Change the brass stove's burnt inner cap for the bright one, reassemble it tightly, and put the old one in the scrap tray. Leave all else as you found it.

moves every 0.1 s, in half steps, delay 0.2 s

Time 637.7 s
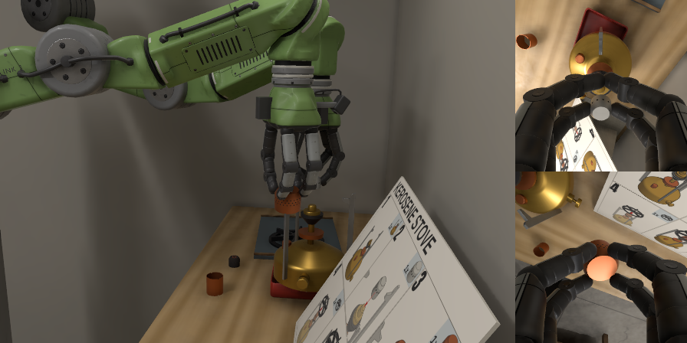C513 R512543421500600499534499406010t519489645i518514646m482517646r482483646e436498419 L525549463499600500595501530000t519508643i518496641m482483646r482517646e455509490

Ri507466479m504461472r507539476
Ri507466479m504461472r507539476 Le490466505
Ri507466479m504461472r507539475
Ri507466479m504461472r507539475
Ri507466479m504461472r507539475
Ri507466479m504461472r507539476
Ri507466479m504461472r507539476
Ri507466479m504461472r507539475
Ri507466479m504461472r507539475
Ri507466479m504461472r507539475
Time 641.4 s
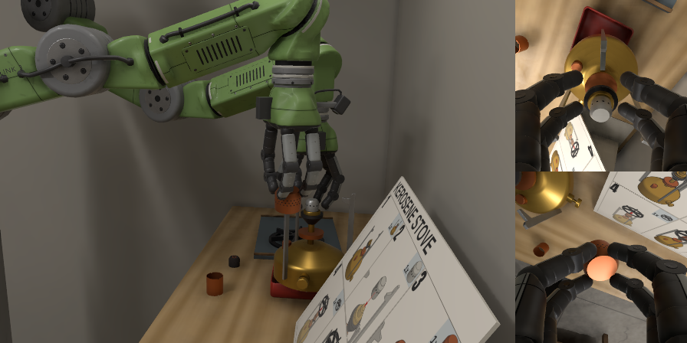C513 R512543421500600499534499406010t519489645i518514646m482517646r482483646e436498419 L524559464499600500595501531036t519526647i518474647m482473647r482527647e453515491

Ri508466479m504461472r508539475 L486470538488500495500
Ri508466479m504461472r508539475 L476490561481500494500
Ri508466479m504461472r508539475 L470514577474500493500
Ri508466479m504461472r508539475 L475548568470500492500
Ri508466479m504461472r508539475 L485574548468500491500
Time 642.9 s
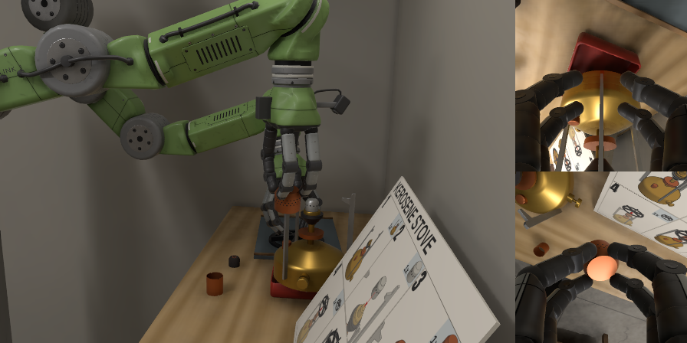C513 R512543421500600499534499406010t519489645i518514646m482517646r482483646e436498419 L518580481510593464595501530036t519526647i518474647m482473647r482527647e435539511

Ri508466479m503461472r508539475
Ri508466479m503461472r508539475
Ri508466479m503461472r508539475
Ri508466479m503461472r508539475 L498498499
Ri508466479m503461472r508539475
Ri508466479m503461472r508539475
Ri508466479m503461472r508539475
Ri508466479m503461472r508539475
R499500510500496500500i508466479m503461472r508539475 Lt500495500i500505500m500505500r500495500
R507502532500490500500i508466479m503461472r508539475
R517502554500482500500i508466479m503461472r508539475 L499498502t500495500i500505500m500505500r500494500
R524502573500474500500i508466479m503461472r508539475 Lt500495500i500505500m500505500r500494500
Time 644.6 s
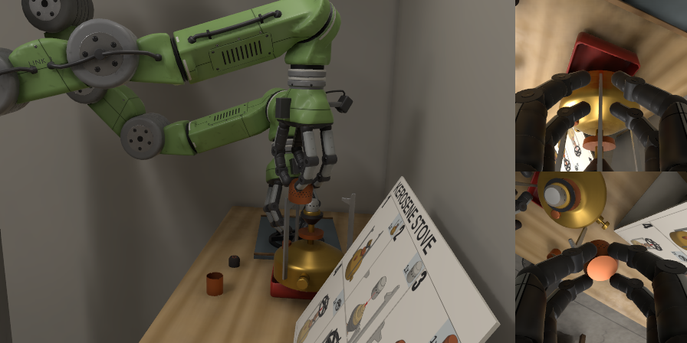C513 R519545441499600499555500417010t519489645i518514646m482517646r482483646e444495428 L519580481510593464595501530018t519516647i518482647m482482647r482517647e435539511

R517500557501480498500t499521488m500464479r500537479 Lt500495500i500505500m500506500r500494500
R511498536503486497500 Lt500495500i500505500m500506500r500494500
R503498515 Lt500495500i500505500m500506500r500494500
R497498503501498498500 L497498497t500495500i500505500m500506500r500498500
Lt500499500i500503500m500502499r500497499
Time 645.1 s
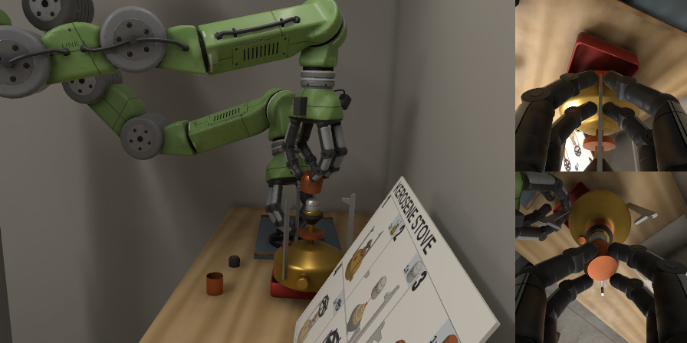C513 R525546458499600499572499430009t520490644i518515646m482517646r482483645e450490437 L519580481510593464595501530003t519509647i518489647m482490647r482509647e435539511

Lt500495497i500509496m500511495r500488495
R497498497 Lt500486492i500522488m500523487r500475486
Lt500477485i500533477m500535477r500463475
Lt500475484i500535475m500537474r500461472
Lt500476484
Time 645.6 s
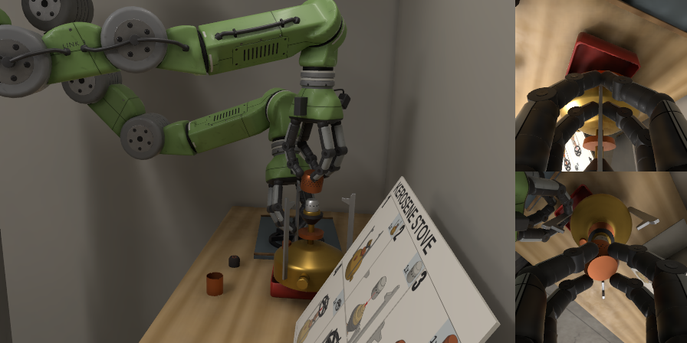C513 R525546459500600499572499431008t520490644i518515646m482517647r482483645e450491438 L519580481510593464595501530000t519505646i518494646m482492647r482507647e435539511

R494498495 L497496497m500537474
Lt500477485
hold
hold
R497500500494512498500
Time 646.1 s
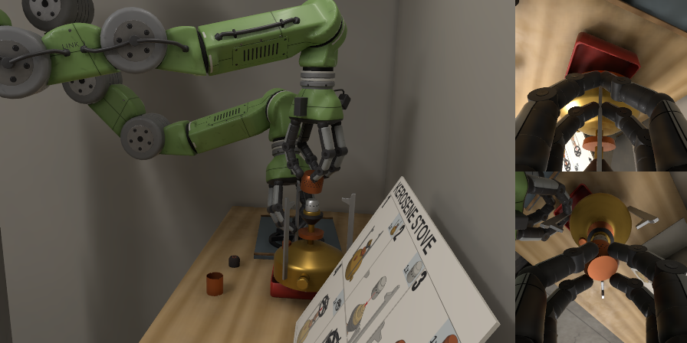C513 R525546458500600499572499431008t520490644i518515646m482517647r482483645e450491437 L519580481510593464595501530000t519504645i518494646m482493646r482506647e435539511

R499504502489524498500
R497506503486530498500
R497506503484530497500
R497506503484528497500
R497506503484528497500
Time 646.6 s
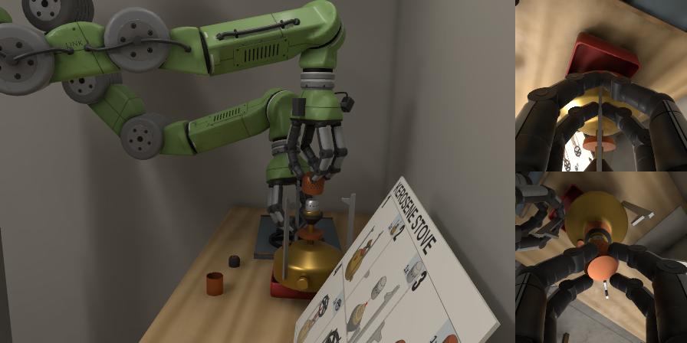C513 R525547459500600492561494421008t520491644i518515646m482517647r482483645e451491440 L519580481510593465595501530000t519504645i518494646m482493646r482506647e435539511

R497504503484530497500
R497504500486528498500e517498520 Le506496500
R496502499491516498500
hold
hold
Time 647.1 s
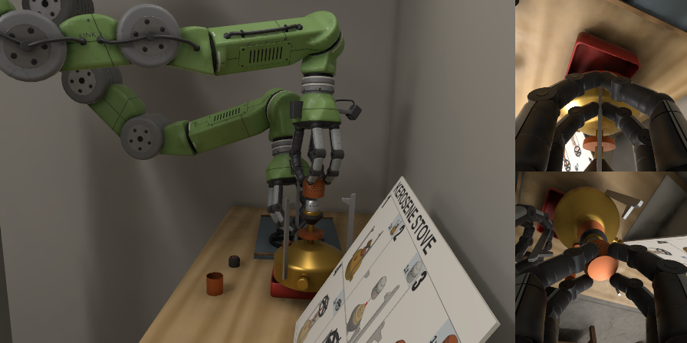C513 R525549459498597477537480409008t520491644i518515646m482517647r482483646e454490446 L519580481510593464595501530000t519504645i518494646m482493646r482506647e435539511

hold
hold
R494508498
R494520498
R494528498
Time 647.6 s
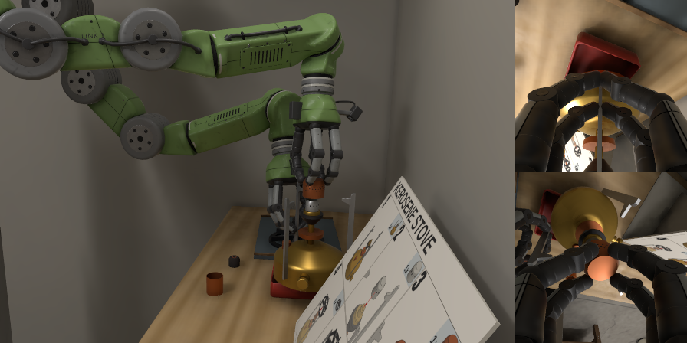C513 R525549459498597477536479409008t520491644i518515646m482517647r482483646e453490446 L519580481510593464595501530000t519504645i518494646m482493646r482506647e435539511

R494524498
R494520498
R494514498
R494508498
hold
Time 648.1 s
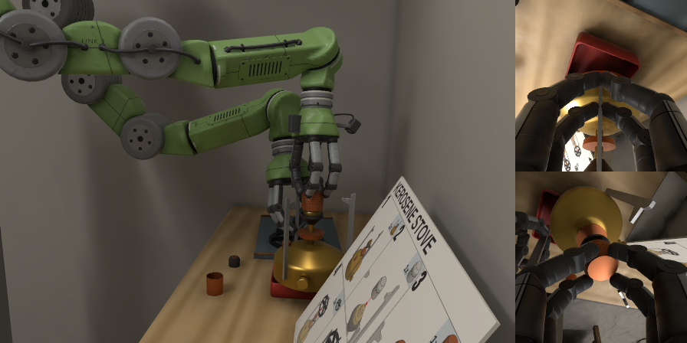C513 R525555459498597477537479409008t520491643i518515646m482517647r482483646e453494446 L519580481510593464595501530000t519504645i518494646m482493646r482506647e435539511

hold
Rt499515491i500469482m500467481r500533482
Rt499503497i500485492m500482491r500518492
Rt499489502i500504499m500502498r500499499
Rt499483504i500511501m500509500r500491501
Rt499482504i500513502m500511501r500490502
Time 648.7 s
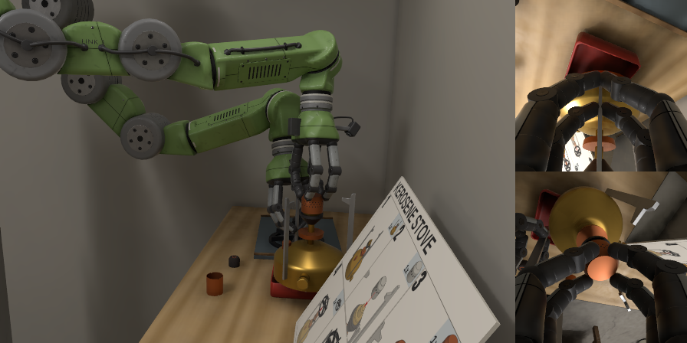C513 R525556459498597476537479409010t520489643i518515645m482517646r482483645e453494446 L519580481510593464595501530000t519504645i518494646m482493646r482506647e435539511

Rt498490502i500512502m500511501r500490502
Rt499497501i500505501m500505501r500496501
Rt499501500i500501500m500501500r500500499
Ri500498500m500498500r500501500
R495496496r500501500
hold
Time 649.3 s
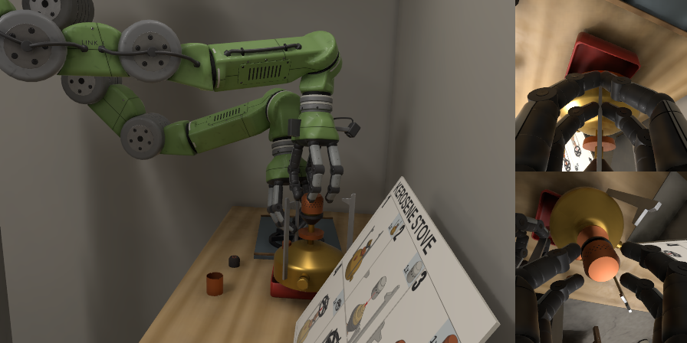C513 R525556460498597477536479409038t518474647i518527647m482528647r482474646e453494446 L519580481510593464595501530000t519504645i518494646m482493646r482506647e435539511

hold
R495496496507498501500
R495496493521494500500
R495496490530490499500
R495498490531490498500
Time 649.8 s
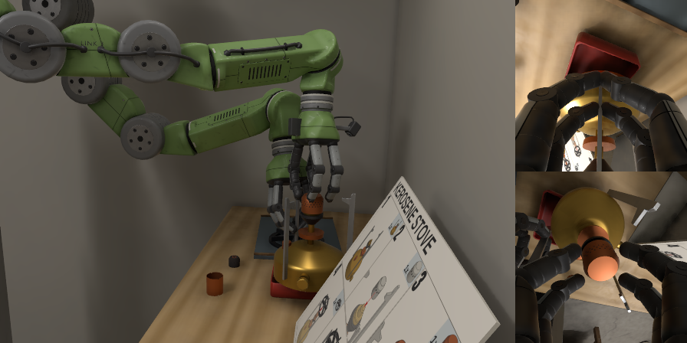C513 R525556459498598480538483409036t518474647i518526647m482526647r482474647e453495445 L519580481510593464595501530000t519504645i518494646m482493646r482506647e435539511

R497502492523492498500
R497512495
R496512499
hold
R496500499
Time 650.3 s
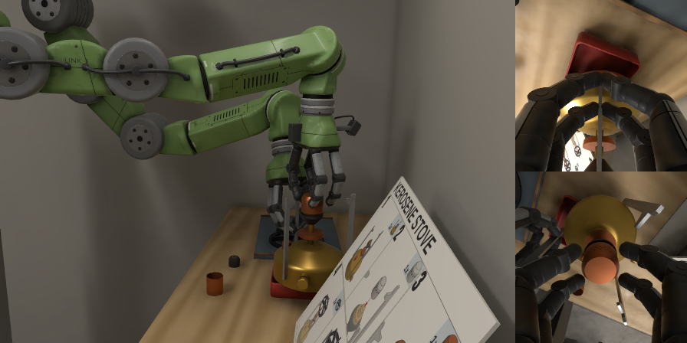C513 R525558459500600499543499410036t518474647i518526647m482526647r482474647e450502438 L519580481510593465595501530000t519504645i518494646m482493646r482506647e435539511

hold
hold
Rt500505500i500495500m500495500r500506500
hold
Rt500505500i500495500m500495500r500506500
Rt500505500i500495500m500495500r500506500
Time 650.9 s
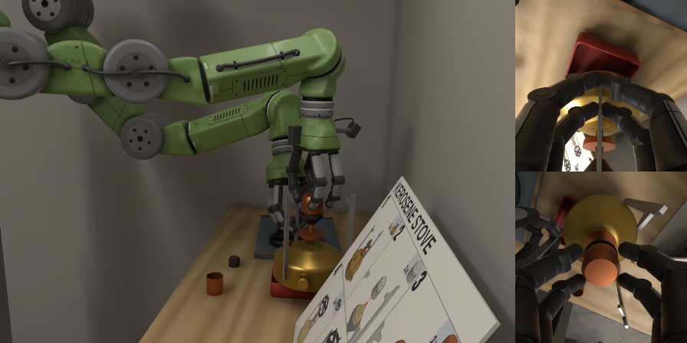C513 R525558459500600499543499410029t518477647i518523647m482523647r482478647e450502438 L519580481510593464595501530000t519504645i518494646m482493646r482506647e435539511

Rt500505500i500495500m500495500r500506500
Rt500505500i500495500m500499500r500501500
Rt500501500i500499500m500498500r500503499
Rt500510496i500485494m500483494r500518493
Rt500519491i500473487m500471487r500530486
Rt500520491i500472486m500470485r500531485
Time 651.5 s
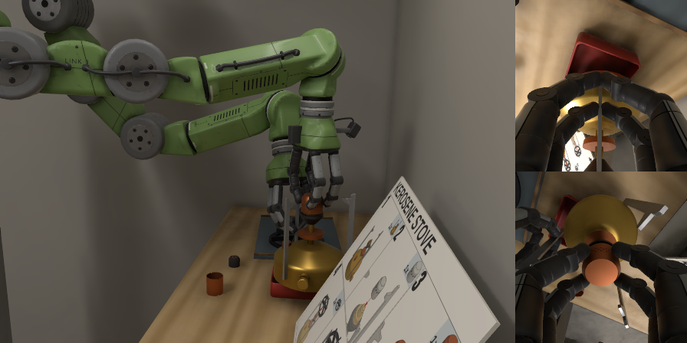C513 R525558459500600499543499410018t518483647i518517647m482520647r482481647e450502438 L519580481510593464595501530000t519504645i518494646m482493646r482506647e435539511

Rt500517492i500475488r500531485
hold
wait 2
R496496499501508498500
R496498499501524498500
R496498499500544500500
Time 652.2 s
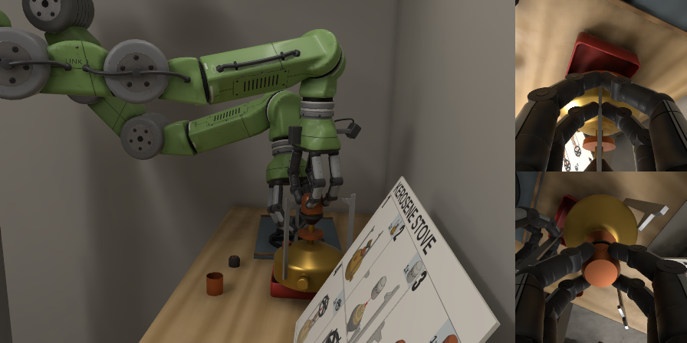C513 R525558459500600499541499409012t520487645i518514646m482518646r482482647e450502438 L519580481510593464595501530000t519504645i518494646m482493646r482506647e435539511

R496498499500560500500
R496500499500580500500
R496500499500598500500i501474486m501470485r501533483
R496500499500608500500t498518491i501470484m501466482r501536480
R496500499501612498500t498521489i501467481m501463479r501539477
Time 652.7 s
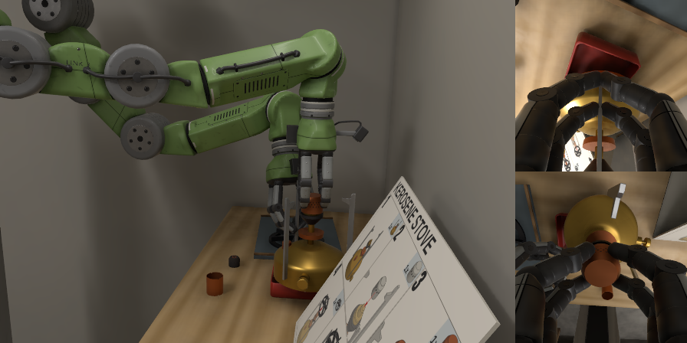C513 R525559459499600499490499401012t520487645i518514646m482518646r482482647e451504438 L519580481510593465595501530000t519504645i518494646m482493646r482506647e435539511

R496500499501612498500t498522488i501466479m501461477r501541475
R496500499500612500500i501466479m501461477r501540476
R497500500500612500500i501466479m501462478r501539477
R497498500500614500500
R497498500500612500500
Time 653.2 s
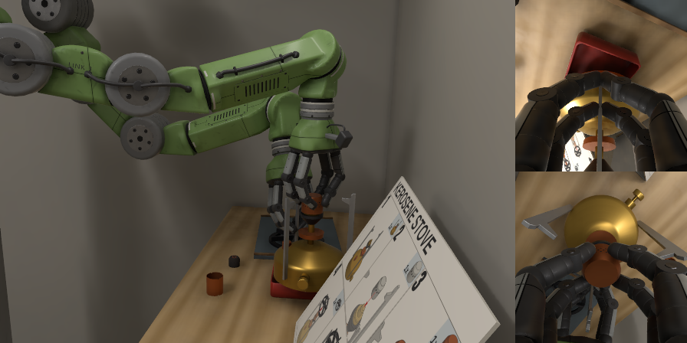C513 R525559459499600500410499457011t519488645i518514645m482518646r482482646e451507438 L519580481510593465595501530000t519504645i518494646m482493646r482506647e435539511

R497500500500612500500
R497500500500612500500
R497498500498612499500
R497500500498612499500t498521489i501466480m501462478r501539477
R497500500501614498500i501466480m501462478r501539477
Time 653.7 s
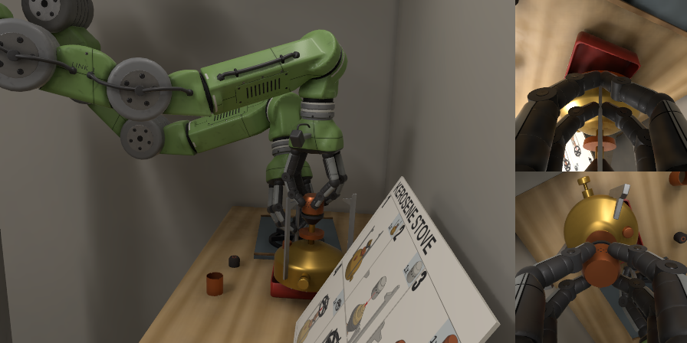C513 R525559459499600501417499556011t519488645i518514645m482518646r482482646e452509438 L519580481511593465595501530000t519504645i518494646m482493646r482506647e435539511

R497500500501612498500i501466480m501462478r501539477 L496498499
R498500499500612500500i501466480m501463478r501539477
R498498499500612500500i501466480m501463478r501539477
R498498499498612499500i501466480m501463478r501539477
R498500499498612499500i501466480m501462478r501539477
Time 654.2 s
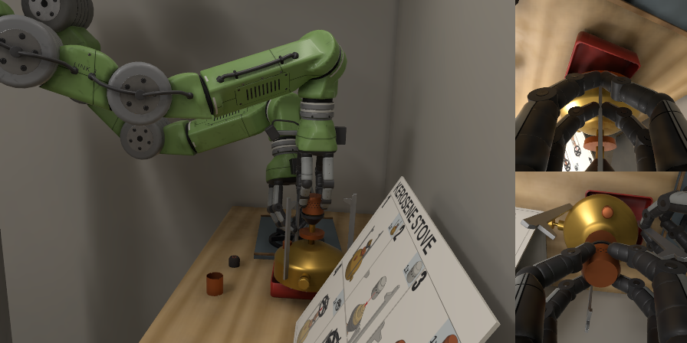C513 R525559459500600501506499600011t519488645i518514645m482518646r482482646e452510438 L519580481511593465595501530000t519504645i518494646m482493646r482506647e435539511

R497500497500612500500i502466480m502463478r502539477
R497500497500614500500i502466480m502463478r502539477
R497500497500614500500i502466480m502463478r502539477
R497498497500612500500i502466480m502463478r502539477
R498498496500612500500i502466480m502463478r502539477
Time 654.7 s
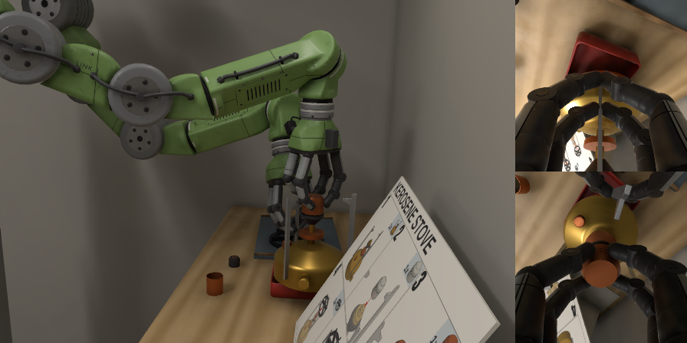C513 R525559459501600500589500546010t520488645i518514645m482517646r482482646e452511438 L519580481510593464595501530000t519504645i518494646m482493646r482506647e435539511

R498498496500588500500i502466480m502463478r502539477
R498498496498544499500t498520489i502466480m502463478r502540477
Ri502466480m502463478r502540477
R495498496501502498500i502466480m502463478r502540477
Ri502466480m502463478r502540477
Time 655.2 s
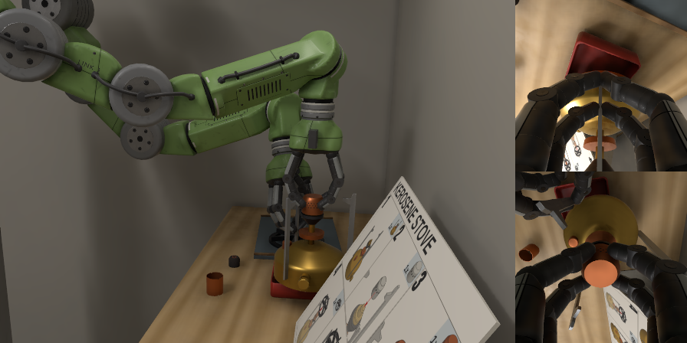C513 R525559459500600499597500477010t520488645i518514645m482517646r482482646e452511438 L519580481510593464595501530000t519504645i518494646m482493646r482506647e435539511

Ri502466480m502463478r502540477
Ri502466480m502463478r502540477
Rt499511496i501482492m501479492r501522491
Rt499500500i500499500m500499500r500501500
Rt500499500i500501500m500501500r500499500
Rt500499500i500501500m500501500r500499500
Rt500499499i500502499m500501499r500500499
Rt500498500i500502500m500502500r500499500
Rt499492500i500508500m500506500r500496499
Rt498490501i500509501m500507501r500495500
